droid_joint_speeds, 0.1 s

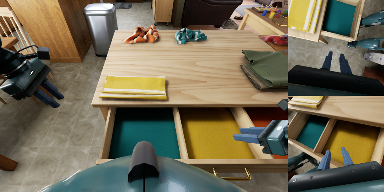R joints 35 106 -72 132 -84 17 -18, 324 -326 852, 46 43 -78, 57 -81 -11, 34. L joints 100 75 -98 115 108 -78 -52, 389 275 950, -1 -34 -94, -100 0 1, 24. Torso joints 355. Base. Head 0 48. Camera 108 0 1281, 67 0 -74, 0 -100 0

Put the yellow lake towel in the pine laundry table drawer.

[0.66, -0.24, 0.06, -0.07, -0.02, 1.06, 0.76, 0.69, 0.00, 0.00, 0.00, 0.00, 0.00, 0.01, 0.00, 0.78, 0.002, 0.000, 0.000, 0.00, 0.00, 0.00]
